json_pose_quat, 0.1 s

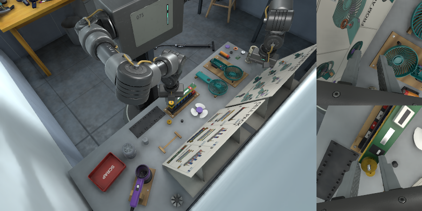R 368 -87 95, 1 0 -100, 61 79 0, 31. L 513 339 141, 0 0 -100, -92 -39 0, 28. Base. Camera 783 -410 924, -45 27 -85, 59 80 -6
{"right": {"position": [0.368, -0.087, 0.095], "rotation": [0.003, 0.323, 0.946, 0.000], "gripper": 0.031}, "left": {"position": [0.513, 0.339, 0.141], "rotation": [0.001, 0.833, -0.553, 0.002], "gripper": 0.028}, "base": [0.000, 0.000, 0.000]}

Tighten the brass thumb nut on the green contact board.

{"right": {"position": [0.368, -0.087, 0.096], "rotation": [0.003, 0.063, 0.998, 0.001], "gripper": 0.028}}
